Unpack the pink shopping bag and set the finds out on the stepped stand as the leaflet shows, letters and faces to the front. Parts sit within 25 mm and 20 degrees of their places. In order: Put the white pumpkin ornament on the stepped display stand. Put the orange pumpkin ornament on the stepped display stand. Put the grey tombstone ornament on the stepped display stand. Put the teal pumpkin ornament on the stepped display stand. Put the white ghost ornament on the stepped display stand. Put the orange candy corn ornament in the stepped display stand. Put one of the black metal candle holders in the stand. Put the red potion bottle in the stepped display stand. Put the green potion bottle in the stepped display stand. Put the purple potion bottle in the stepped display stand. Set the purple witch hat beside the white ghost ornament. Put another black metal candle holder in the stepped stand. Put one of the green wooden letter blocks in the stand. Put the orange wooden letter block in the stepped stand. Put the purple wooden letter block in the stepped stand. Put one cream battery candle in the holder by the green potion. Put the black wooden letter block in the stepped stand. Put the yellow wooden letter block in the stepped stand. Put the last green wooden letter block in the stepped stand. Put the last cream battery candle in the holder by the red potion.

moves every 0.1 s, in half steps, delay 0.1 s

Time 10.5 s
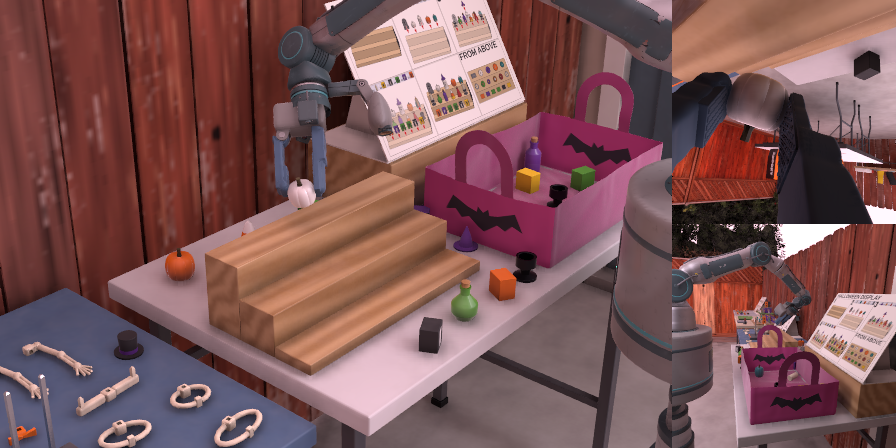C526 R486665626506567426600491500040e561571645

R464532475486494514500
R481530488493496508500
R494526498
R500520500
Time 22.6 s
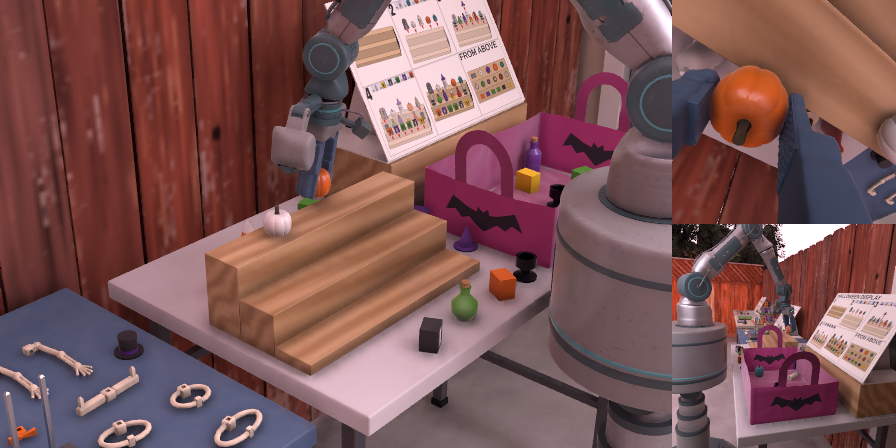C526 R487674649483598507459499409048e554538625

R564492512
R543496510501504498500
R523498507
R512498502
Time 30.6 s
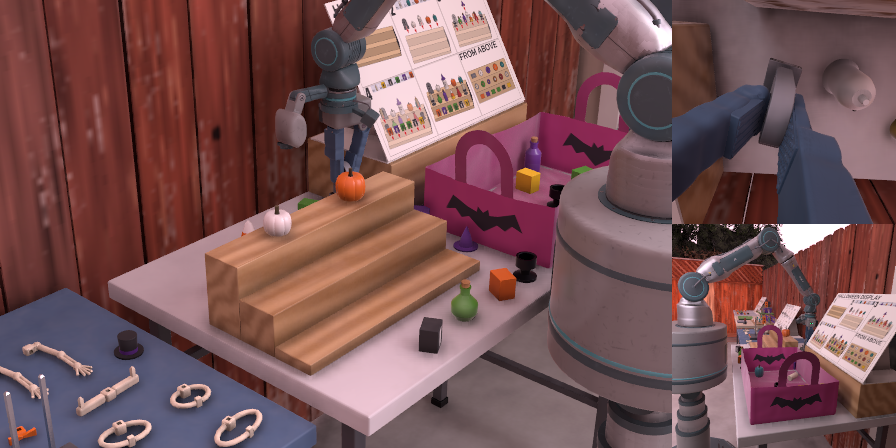C526 R498687693500600500419500442013e552555653

R498482489500506500500
R492468476500510500500
R484450459500518500500
R475432443500524500500
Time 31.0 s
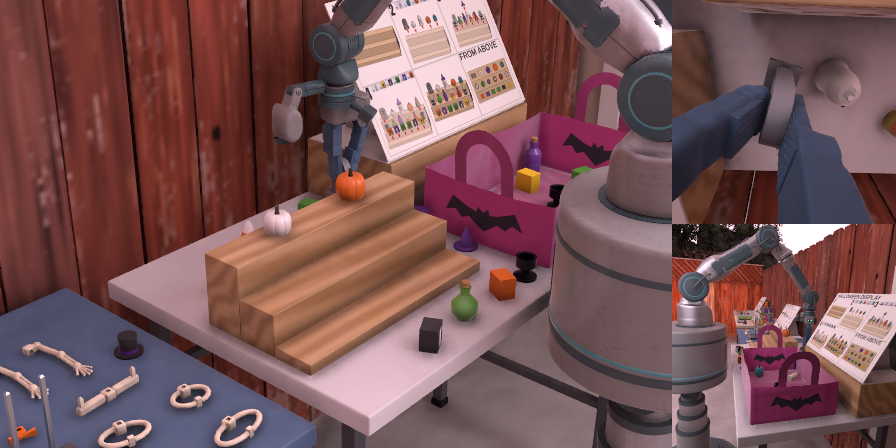C526 R497683689500600500416500446013e553553651

R468420428500530500500
R466420416500536500500
R465426409500542500500
R460438403498544499500
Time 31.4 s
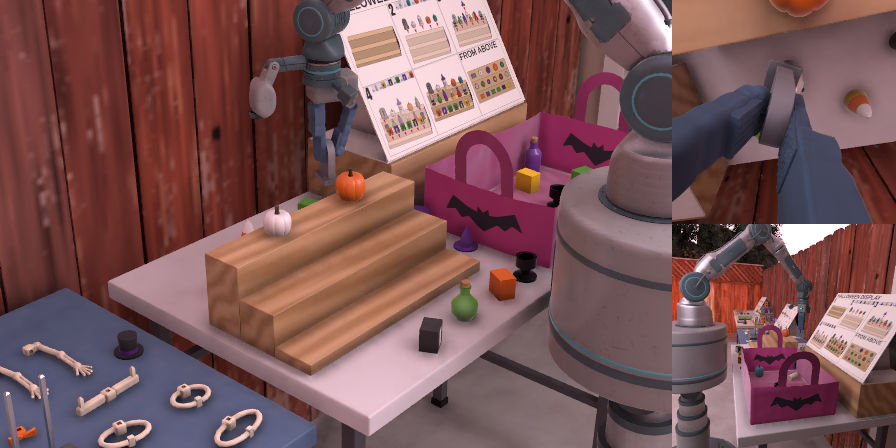C526 R490668674500600501405500468013e555544640

R459450396498548499500
R454462392499550502500
R450466391499550502500
R450472391497550501500
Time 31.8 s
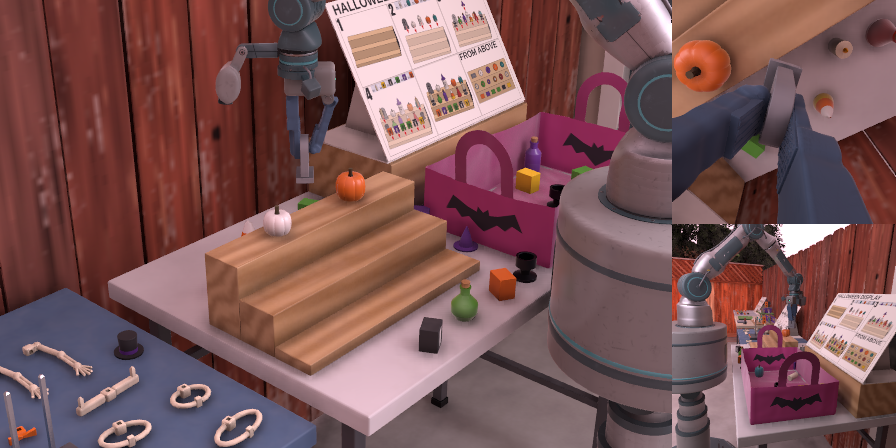C526 R480658652500600501400500502013e554539627

R451478389498552499500
R453484389500552500500
R453488394499550502500
R456498404499546502500
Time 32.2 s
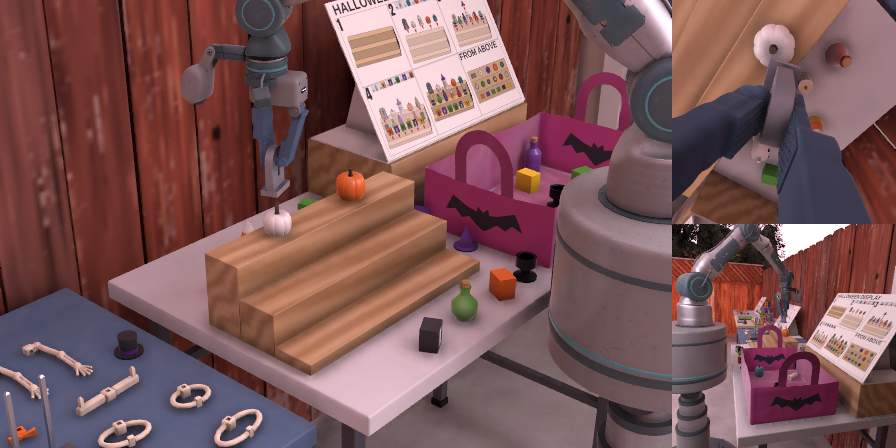C526 R469655629501600501408500539013e550540616

R461512414499540502500
R469528430499532502500
R479538449499524502500
R488542470497516501500
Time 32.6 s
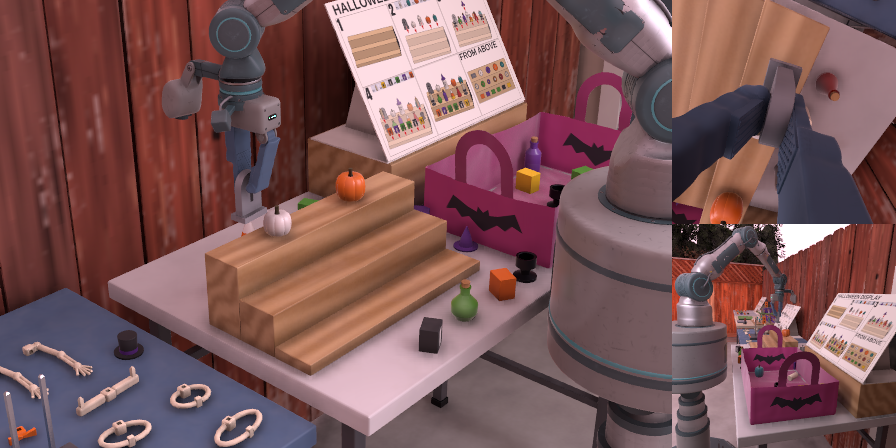C526 R461659612500600501422500562013e544545608

R494540483497508501500
R498532493499504502500
R501522496
R503512499
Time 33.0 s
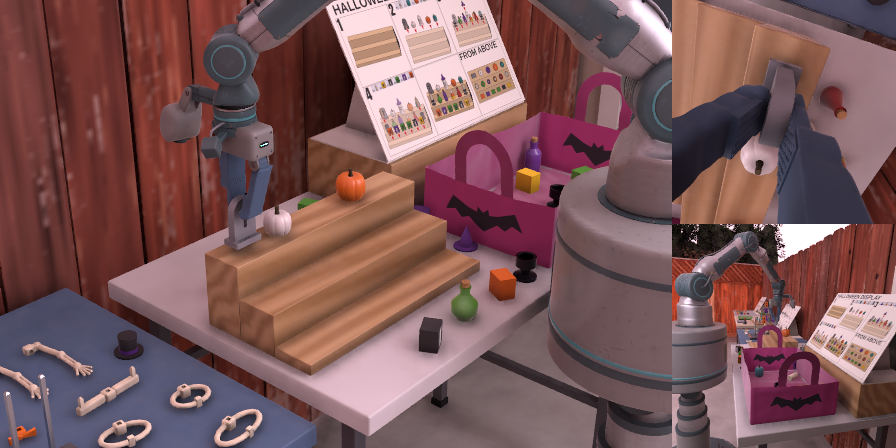C526 R460667609500600500426500567013e540550606

hold
R504504501
R504508501
R502510501500500500514
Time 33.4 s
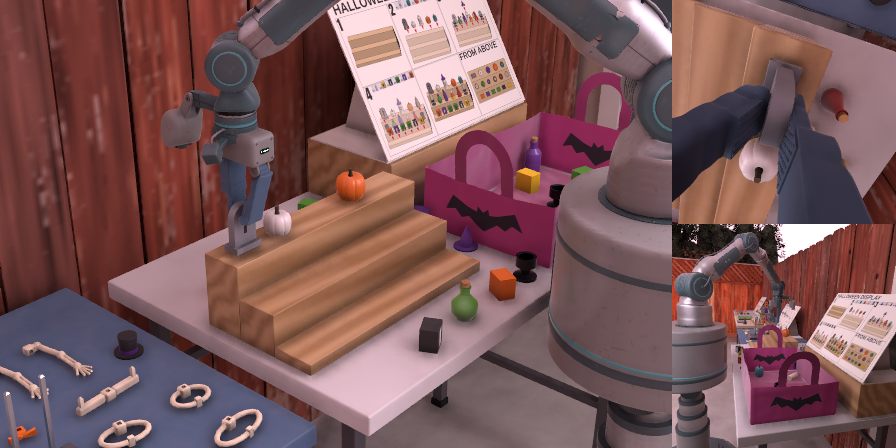C526 R460669609500600500425500567013e539551606

R502504501500500500512
hold
hold
hold
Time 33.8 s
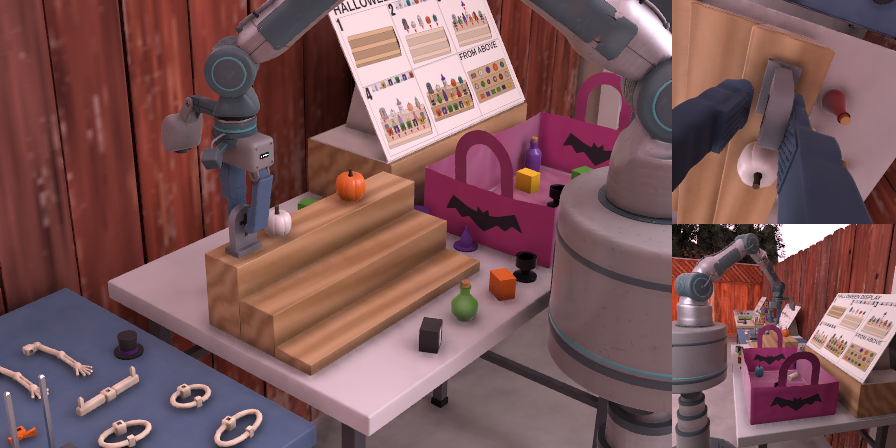C526 R460671609500600500425500567025e538552606

hold
R502496501
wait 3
R501484503
R499468504
R499442502
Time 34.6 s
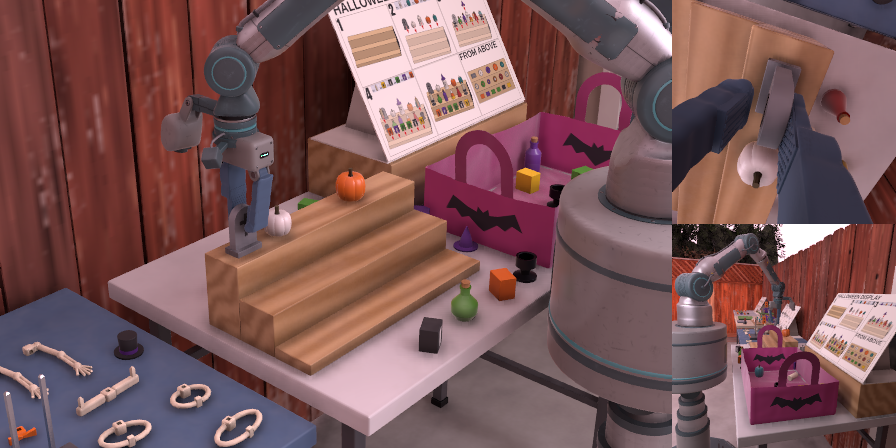C526 R459670609500600500425500567025e538551606

R504422501
R514406508500502500500
R528404517500504500500
R549420528500508500500
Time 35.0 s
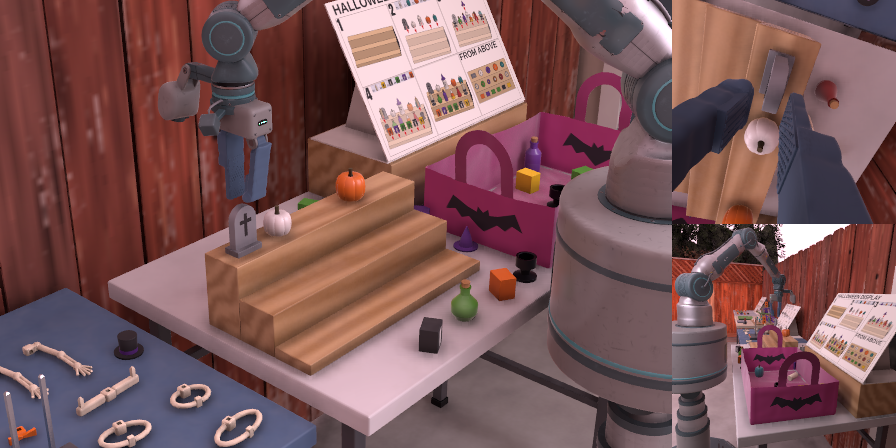C526 R460655610500600500426500567025e544545606

R569444538500512500500
R593470549501516498500
R609488557501520498529
R615496562501520498500
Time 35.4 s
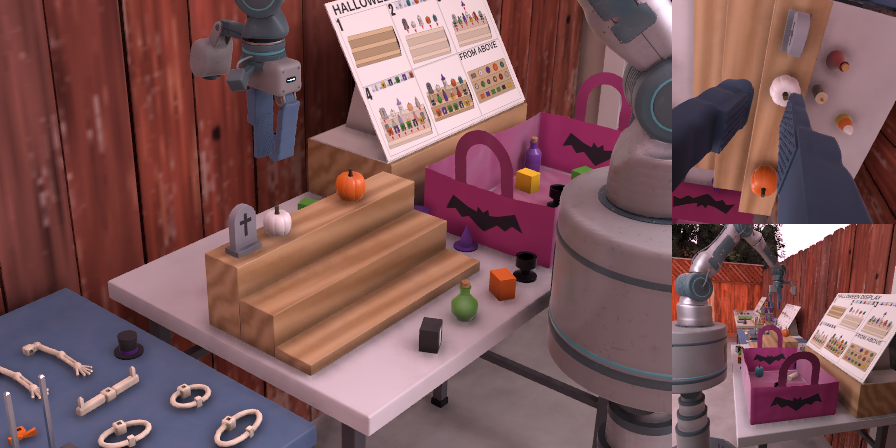C526 R473643617499600500431499573025e557533609

R617498565500520500500
R617500565499520497500
R614502566499520497500
R613504568501520498500
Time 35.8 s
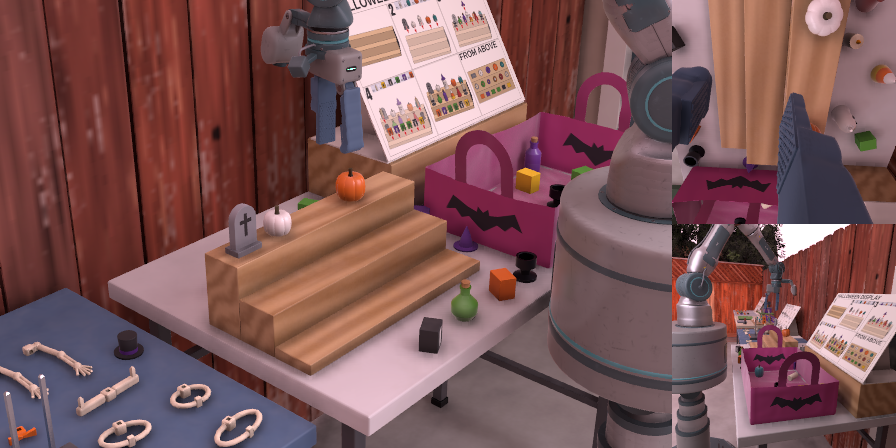C526 R497643630499600500443500582054e573523613

R614504570503520499500
R615500568501520498500
R616500566501520498500
R617500565501520498500
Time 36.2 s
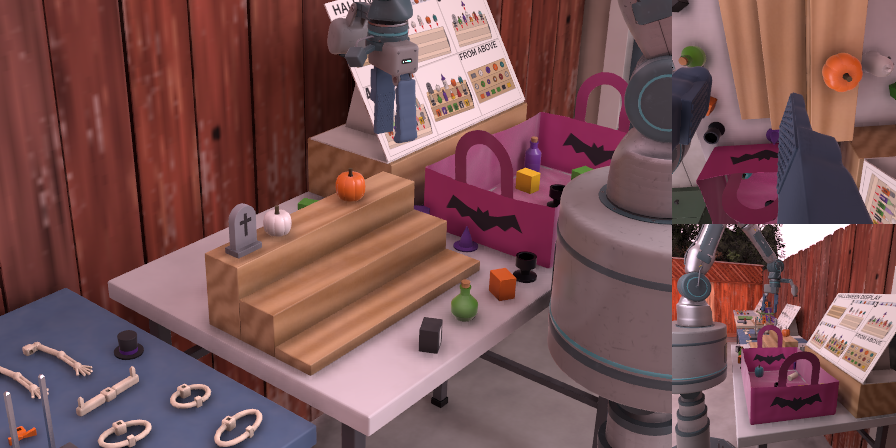C526 R520644644499600499455500590054e587518616

R618502565503520499500
R618502567501518496500
R618500567501518496500
R616500566501520498500
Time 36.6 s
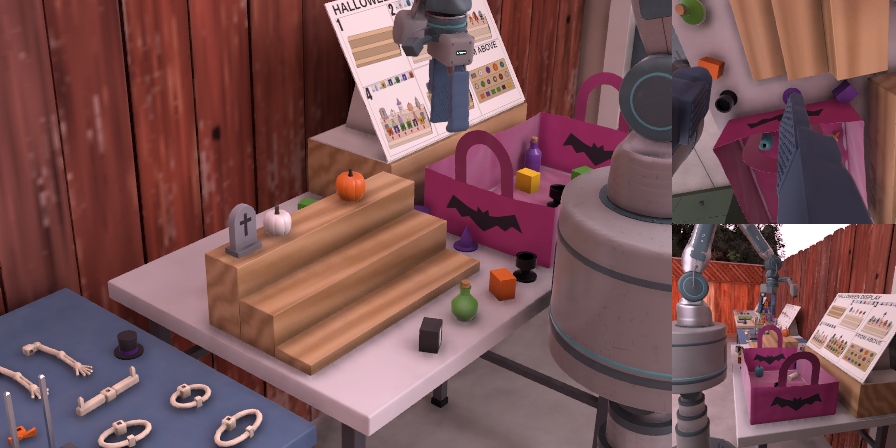C526 R544645657499600499469500595054e600515617

R615502564503520499500
R608514559503518497500
R597530555503516497500
R581554551501514496500
